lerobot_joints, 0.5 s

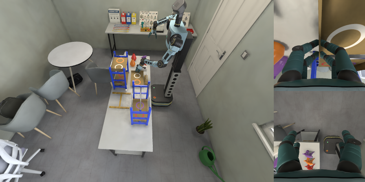R joints 87 120 -113 116 -110 62 2, 252 -560 275, 8 -15 -99, -100 0 -8, 112, tips 19 -66 131, 19 66 131, -19 66 131, -19 -66 131. L joints 19 10 -52 69 2 -57 -37, 488 77 66, 42 1 -91, -2 100 0, 0, tips 18 6 130, 19 -7 130, -19 -6 131, -19 7 130. Torso joints 936. Base. Camera 443 1361 1262, 2 -60 -80, -100 -4 1
{"right_j1.pos": 87.1, "right_j2.pos": 119.5, "right_j3.pos": -112.9, "right_j4.pos": 115.5, "right_j5.pos": -109.7, "right_j6.pos": 61.9, "right_j7.pos": 2.4, "right_grip.pos": 100, "right_thumb_x.pos": 18.6, "right_thumb_y.pos": -65.9, "right_thumb_z.pos": 131.1, "right_index_x.pos": 18.6, "right_index_y.pos": 65.9, "right_index_z.pos": 131.1, "right_middle_x.pos": -18.6, "right_middle_y.pos": 65.8, "right_middle_z.pos": 131.2, "right_ring_x.pos": -18.6, "right_ring_y.pos": -65.7, "right_ring_z.pos": 131.2, "left_j1.pos": 19.4, "left_j2.pos": 10.5, "left_j3.pos": -52.0, "left_j4.pos": 68.9, "left_j5.pos": 2.0, "left_j6.pos": -57.4, "left_j7.pos": -37.4, "left_grip.pos": 0, "left_thumb_x.pos": 18.4, "left_thumb_y.pos": 6.2, "left_thumb_z.pos": 129.9, "left_index_x.pos": 18.6, "left_index_y.pos": -6.5, "left_index_z.pos": 130.1, "left_middle_x.pos": -18.6, "left_middle_y.pos": -6.1, "left_middle_z.pos": 130.6, "left_ring_x.pos": -18.6, "left_ring_y.pos": 6.6, "left_ring_z.pos": 130.4, "t1.pos": 936.4, "forward.pos": 0.0, "left.pos": 0.0, "turn_left.pos": 0.0}

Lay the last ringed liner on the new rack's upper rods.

{"right_j1.pos": 87.1, "right_j2.pos": 119.6, "right_j3.pos": -112.8, "right_j4.pos": 115.6, "right_j5.pos": -109.8, "right_j6.pos": 61.9, "right_j7.pos": 2.5, "right_grip.pos": 100, "right_thumb_x.pos": 18.6, "right_thumb_y.pos": -65.9, "right_thumb_z.pos": 131.1, "right_index_x.pos": 18.6, "right_index_y.pos": 65.9, "right_index_z.pos": 131.1, "right_middle_x.pos": -18.6, "right_middle_y.pos": 65.8, "right_middle_z.pos": 131.2, "right_ring_x.pos": -18.6, "right_ring_y.pos": -65.7, "right_ring_z.pos": 131.2, "left_j1.pos": 18.9, "left_j2.pos": 20.8, "left_j3.pos": -47.0, "left_j4.pos": 97.0, "left_j5.pos": 9.4, "left_j6.pos": -77.4, "left_j7.pos": -42.0, "left_grip.pos": 0, "left_thumb_x.pos": 18.3, "left_thumb_y.pos": -13.0, "left_thumb_z.pos": 119.0, "left_index_x.pos": 18.6, "left_index_y.pos": 22.1, "left_index_z.pos": 110.4, "left_middle_x.pos": -18.6, "left_middle_y.pos": 23.6, "left_middle_z.pos": 110.3, "left_ring_x.pos": -18.6, "left_ring_y.pos": -22.9, "left_ring_z.pos": 110.6, "t1.pos": 936.4, "forward.pos": 0.0, "left.pos": -0.1, "turn_left.pos": 0.0}
